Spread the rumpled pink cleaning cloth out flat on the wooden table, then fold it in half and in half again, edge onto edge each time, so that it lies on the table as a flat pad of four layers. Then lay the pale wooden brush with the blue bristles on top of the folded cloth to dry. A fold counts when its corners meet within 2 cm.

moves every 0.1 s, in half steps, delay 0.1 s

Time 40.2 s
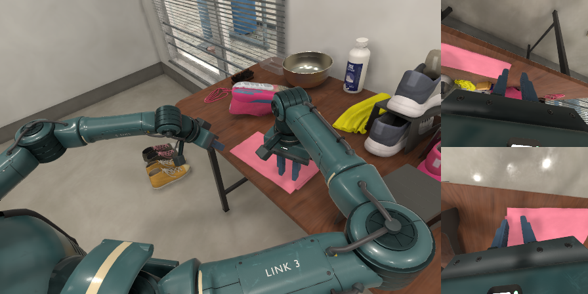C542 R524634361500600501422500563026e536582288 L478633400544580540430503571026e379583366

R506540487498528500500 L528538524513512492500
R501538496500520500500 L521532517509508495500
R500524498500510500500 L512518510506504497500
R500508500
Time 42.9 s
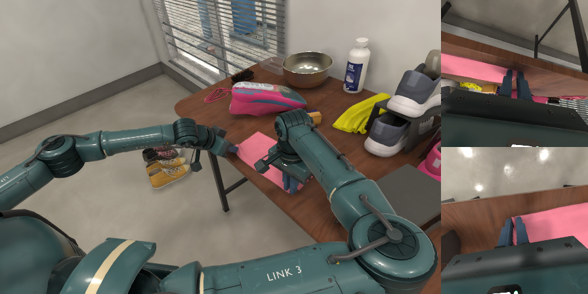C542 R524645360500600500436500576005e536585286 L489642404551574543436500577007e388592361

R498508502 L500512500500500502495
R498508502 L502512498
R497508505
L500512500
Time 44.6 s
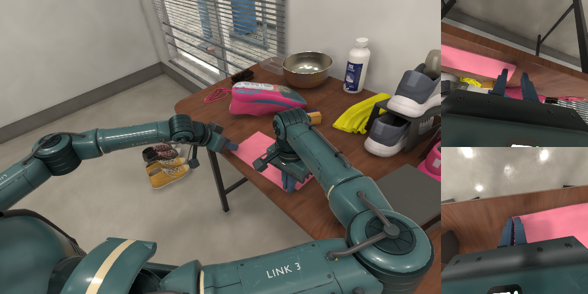C542 R523645360500600499436500577004e536585287 L488640406554574541436505576028e386591363

hold
hold
L502504502
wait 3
L502504500502500500500
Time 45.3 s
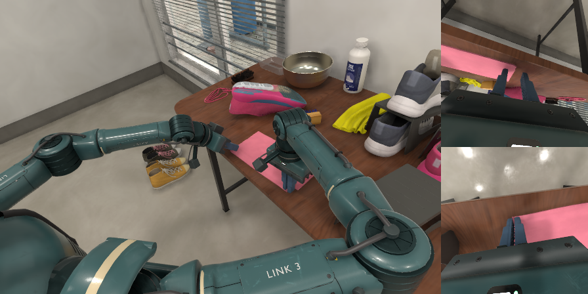C542 R523645360500600499436500577004e536585287 L488640406554574541436505576028e386592363

L504506499502500498500
L504512499502502498500
L502516500
L502516500
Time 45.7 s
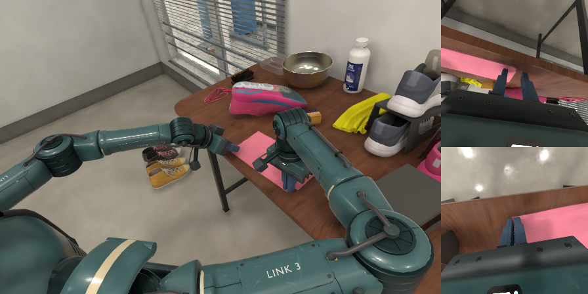C542 R523645360500600499436500577004e536585287 L488642406555572541436505577028e386592363

L502512500
L502512498
hold
hold
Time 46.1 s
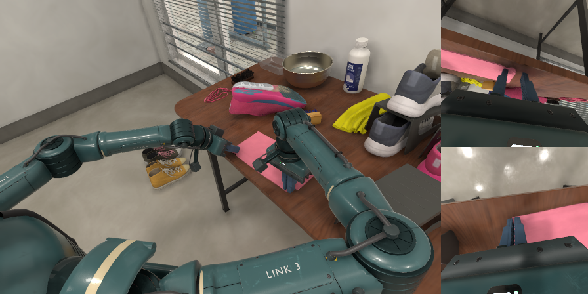C542 R523645360500600500436500577004e536585287 L488642406556572542436505577028e386593363

hold
L502510498498498502494
L501510494497498505500
L501510496497500505493
L501510496
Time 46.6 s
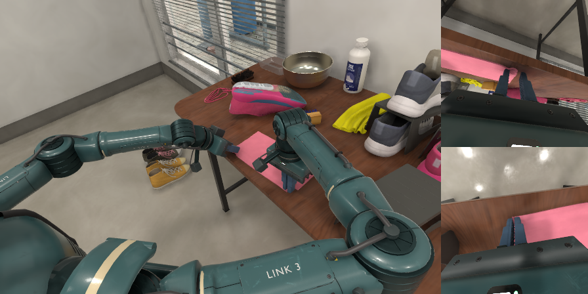C542 R523645360500600500436500577004e536585287 L489642405555572541436505576018e386593363

L501510496498500502494
L503510495
L502512498501498504496
L503510495
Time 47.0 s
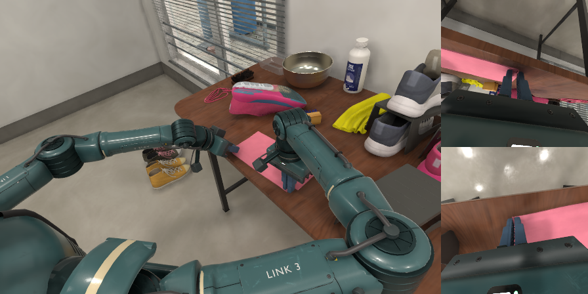C542 R523645360500600500436500577004e536585287 L490642404555573541436506577007e387593362

L502510498
R500506500 L501512496
L503512495
R500508500 L503510495
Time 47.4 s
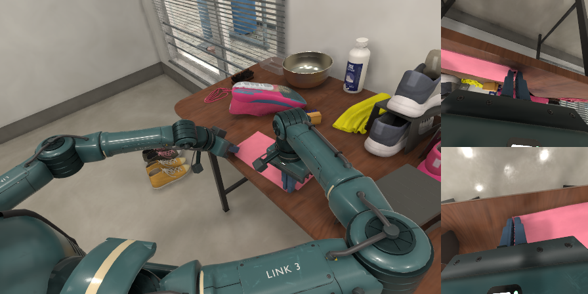C542 R523645360500600500436500577004e536585287 L490642404555573542435505576006e387592362

hold
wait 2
R500504500 L501506496
R500502500 L499504494
R500500500 L499500496
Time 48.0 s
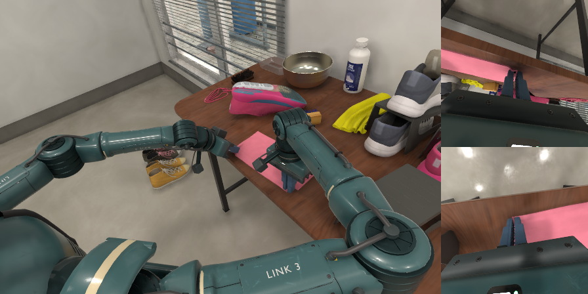C542 R523645360500600500436500577004e536585287 L490642403554573542435504576006e388592362

R500494500 L498496498498500500500
R502480502500498500500 L498482500
R505466503500496498500 L498468500
R505452505500494500500 L498454500
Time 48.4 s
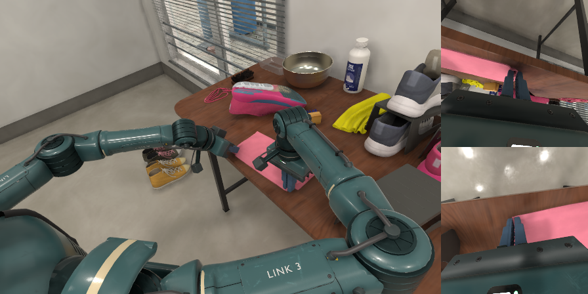C542 R523643360500600499435500576004e536585287 L490640403554573541435505576006e387591362

R505444505500494500500 L496448501
R505448505500494500500 L496452501
R505462503 L498464500
R502480502500498500500 L500482500
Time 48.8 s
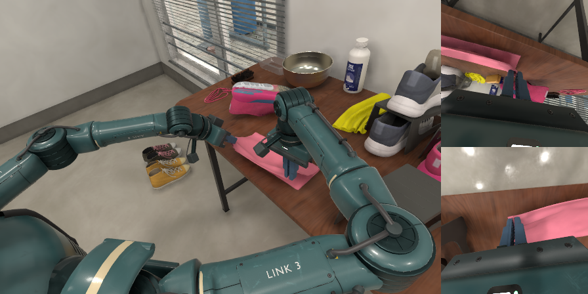C542 R524632362500600499432500573004e536583288 L489630403554573541435505576006e386586363

R500494502
hold
hold
hold
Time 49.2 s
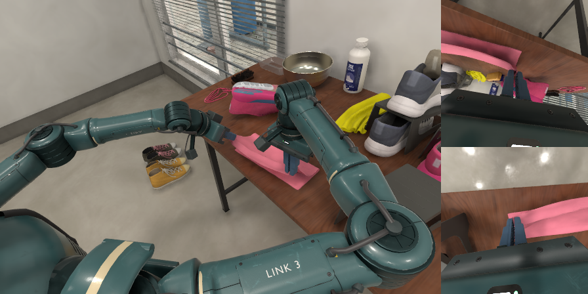C542 R525630362500600499432500573004e536582288 L489628403554573541436505576006e386584363

hold
R507484505500496500500 L498486502493498497500
R514464510500492500500 L496466503487496494500
R519442519500488500500 L494446503480494491500
R522428527500484500500e490472528 L496434501476492490500
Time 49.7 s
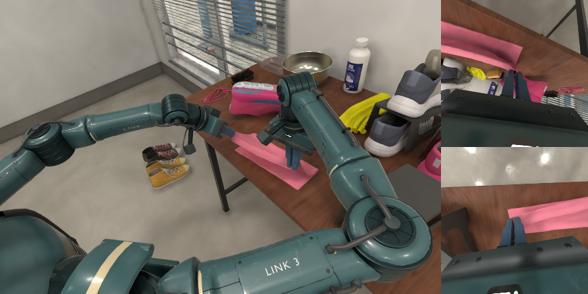C542 R527625363500600499429500570004e536581289 L488623403556574537434512574006e385583363

R524420535502480498500e486464539 L494426503472488488500
R524424537502480498500 L492428501472488488500
R523432543503474495500 L490434502474482490500
R522436549505468493500 L488438502478476491500
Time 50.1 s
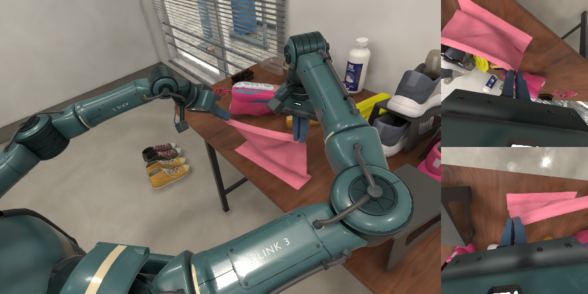C542 R532608371501600500419500559004e533575297 L487608403559576527430532564006e384578363

R519438556507464493500 L488440500478472491500
R517440560507464493500 L488442500478472491500
R512444565507464491500 L486442500479472493500
R506448566507464491500 L486444500479472493500
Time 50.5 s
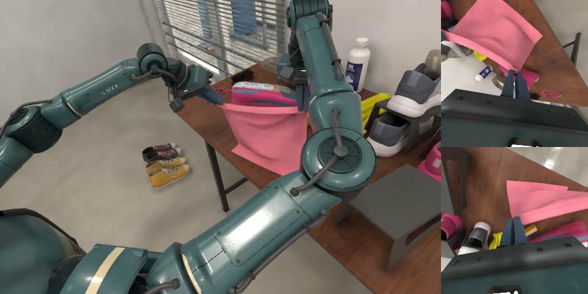C542 R536595383505600505407502536004e526568309 L484595403558577526422545543005e384572362

R500456567509464491500 L484452498481472493495
R496466565510466488500 L484464498481474495500
R493476562512470484500 L486476500483474497500
R493484558513470482500 L488486500485474496500
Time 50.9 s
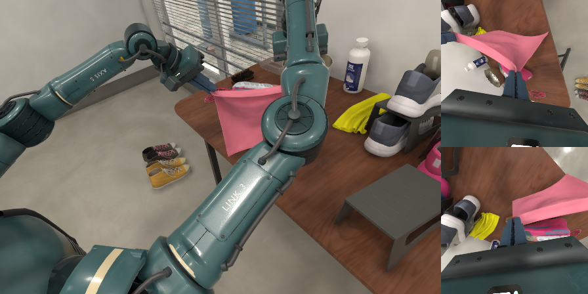C542 R536586397510599513401508511004e516562322 L481585403556578526417553519002e383566361

R489490558515470481500e480490517 L490492500486472498500
R487492561515470481500 L488494502486472498500
R481494562515470481500 L490494500486474498500
R477496562515472481500 L488494500486474498500
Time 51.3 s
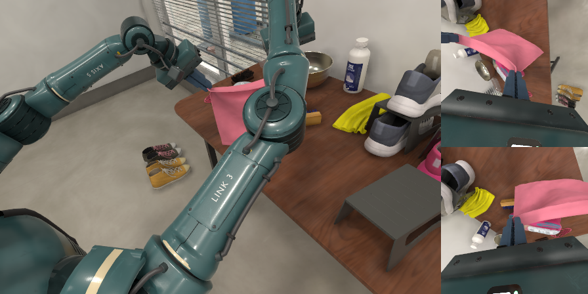C542 R533584409519595526403522491004e510560326 L478584403552580529417555496002e383563360

R473496561514472484500 L488496500486474498500
R471494559513470482500 L486496500486472498500
R466494558515470481500 L486496500486472498500
R464494554516472483500 L488494498486474498500
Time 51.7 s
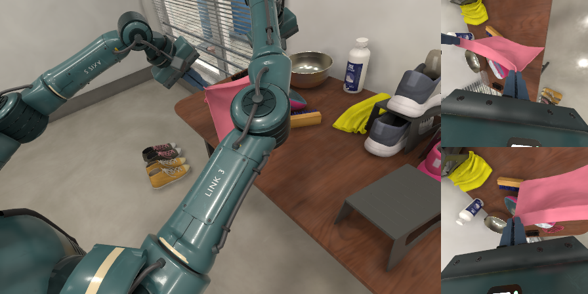C542 R527583422524589539411536473004e505561331 L475583403547583530421555473002e384562359

R467496546512474486500 L490496498488478498500
R473498533510480488500 L492496499490482500500
R484498517507490493500 L496498501494490501500
L500500500498496500500
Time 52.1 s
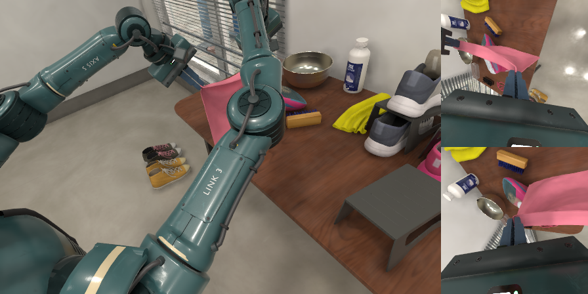C542 R521582431525582551421547462004e504562333 L473582403543585529426552457002e384560358

hold
L498500500
hold
hold
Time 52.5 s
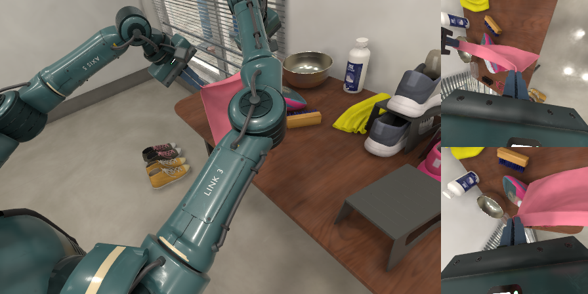C542 R521582431525582551421548462004e504562332 L473582403543585529426552457002e385560358

hold
hold
L500498500
hold
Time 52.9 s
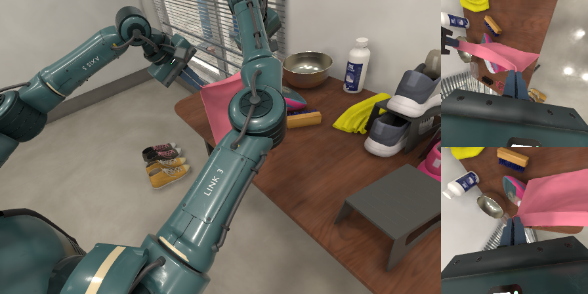C542 R521582431525582551421548462004e504562332 L473582403543585529426552457002e384560358

hold
hold
R500500502
hold
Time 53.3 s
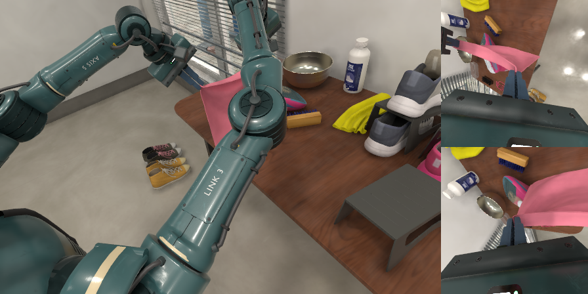C542 R521582431525582551421548462004e504562332 L473581403543585529426552457002e384560358

hold
hold
hold
hold
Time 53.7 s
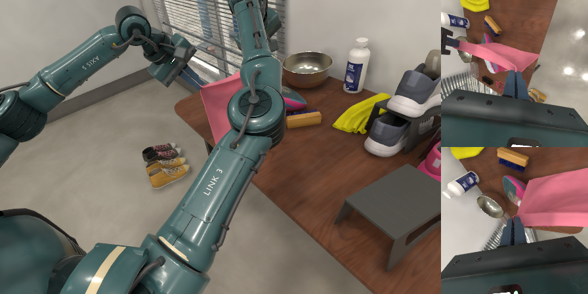C542 R521582431525582551421548462004e504562333 L473581403543585529426552457002e384560358

hold
hold
hold
hold
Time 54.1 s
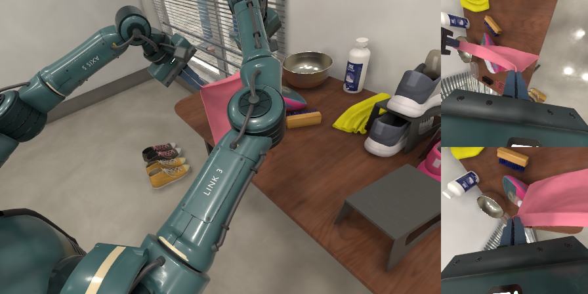C542 R521582431525582551421548462004e504562333 L473581403543585529426552457002e384560358

hold
hold
hold
hold
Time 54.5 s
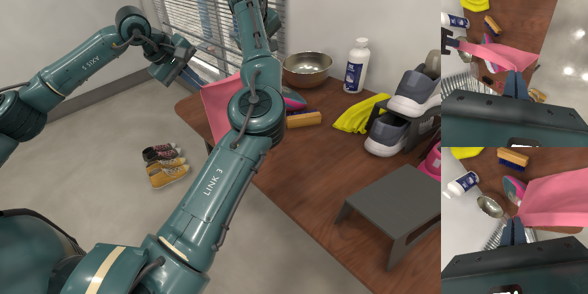C542 R521582431525582551421548462004e504562333 L473581403543585529426552457002e384560358

hold
hold
hold
hold
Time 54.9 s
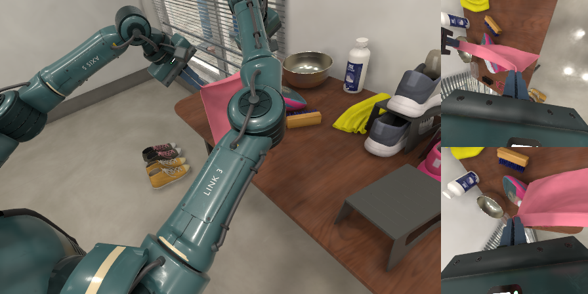C542 R521582431525582551421548462004e504562333 L473581403543585529426552457002e384560358

hold
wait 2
R504514487492498503500 L504514487494500499500
R510528474485498506500 L510530474488502500500
R522542460478500512500 L520544458484504498500
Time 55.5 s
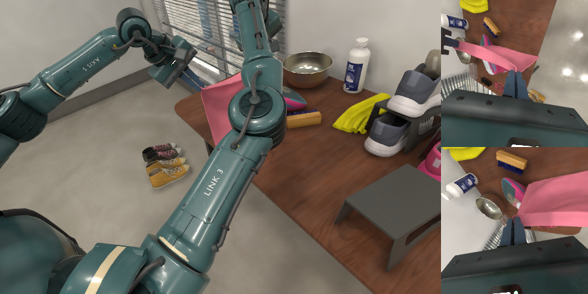C542 R521584430523584548420545460004e504562332 L474583401543586527427551455002e384560358

R527548449474500512500e515506492 L530550445481506497500
R535550440474500512500 L535550440483504495500
R537548438476500512500 L537550438487504492500
R537552440478500512500 L535554440491502491500
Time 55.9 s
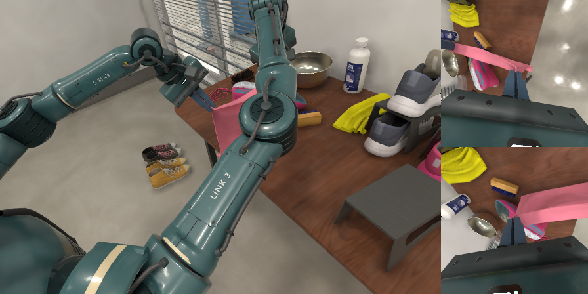C542 R528594418516593532417530453004e508564330 L480594389546587515426547452002e385566360

R534556444479498509500 L534558444494502489500
R532562446481498509500 L533562448494502489500
R531564451483500509500 L533566448494502489500
R531566451485500506500 L533566450496502488500
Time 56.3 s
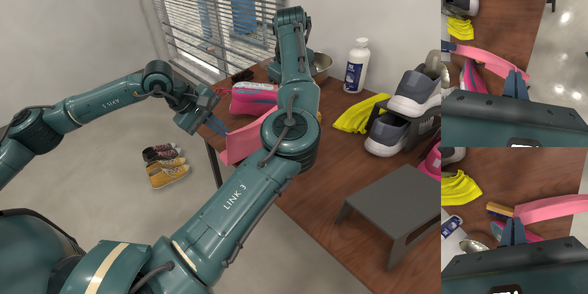C542 R535606406508598518416517449004e515570325 L487606378553584510429551451002e384573362

R531566451485500506500 L531566449496502486500
R531566451483500509500 L529566451496502486500
R529566453483500509500e515524481 L529566451494502489500
R526560458487500506500e516518483 L528558455494502489500
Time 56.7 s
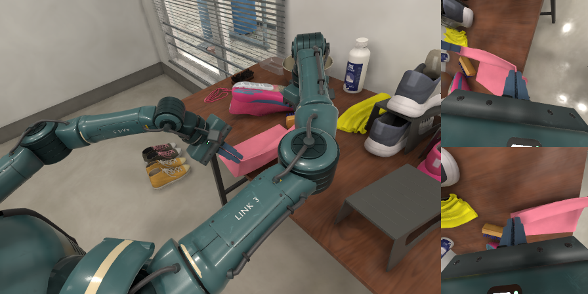C542 R541621396503600507415506448004e521577321 L494621367561579507434556450002e385582363

R524552462488500504500 L524552460496502488500
R519544469492500503500 L519542467494504489500
R518538473 L516534473493504491500
R516536473 L514530476492504489500
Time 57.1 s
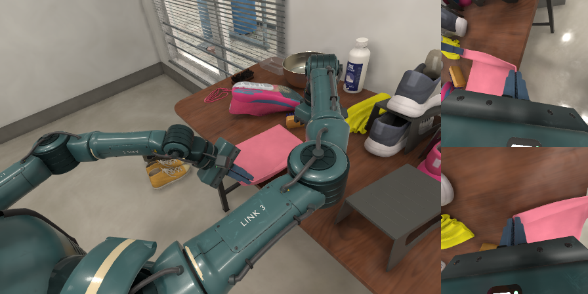C542 R546631388500600500415500448004e524581317 L499631359567574502437558449002e386590363

R514534476 L514532476492502489500
R514534476 L514532476490502489500
R515534477 L514530474490504489500
R515532477 L513528478492504489500
